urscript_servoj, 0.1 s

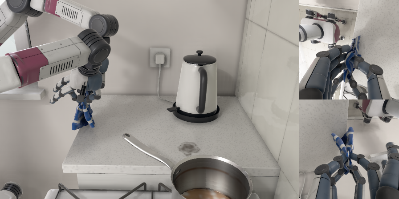R joints 127 15 81 65 139 86 43, 608 19 1035, -30 43 -85, -95 -17 25, 2, tips 0 -12 145, 23 87 140, 0 8 146, -23 86 141. L joints 152 -1 27 64 -10 -90 -151, 607 93 1036, -31 -1 -95, 95 8 -31, 1, tips 0 8 143, 23 -6 145, 0 -11 147, -23 -5 145. Torso joints 120. Camera 843 -807 1416, -2 91 -41, 100 2 0
servoj([2.2090, 0.2622, 1.4059, 1.1381, 2.4266, 1.4984, 0.7470]) # right
rq_move(251) # right
set_thumb([0.000, -0.012, 0.145]) # right
set_index([0.023, 0.087, 0.140]) # right
set_middle([0.000, 0.008, 0.146]) # right
set_ring([-0.023, 0.086, 0.141]) # right
servoj([2.6483, -0.0243, 0.4626, 1.1141, -0.1830, -1.5761, -2.6427]) # left
rq_move(253) # left
set_thumb([0.000, 0.008, 0.143]) # left
set_index([0.023, -0.006, 0.145]) # left
set_middle([0.000, -0.011, 0.147]) # left
set_ring([-0.023, -0.005, 0.145]) # left
set_torso([0.120])

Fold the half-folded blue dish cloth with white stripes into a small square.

servoj([2.2104, 0.2701, 1.4061, 1.1570, 2.4288, 1.4926, 0.7562]) # right
rq_move(255) # right
set_thumb([0.000, -0.008, 0.143]) # right
set_index([0.023, 0.086, 0.140]) # right
set_middle([0.000, 0.004, 0.145]) # right
servoj([2.6562, -0.0213, 0.4641, 1.1325, -0.1811, -1.5704, -2.6392]) # left
rq_move(254) # left
set_thumb([0.000, 0.004, 0.141]) # left
set_index([0.023, -0.007, 0.145]) # left
set_middle([0.000, -0.005, 0.145]) # left
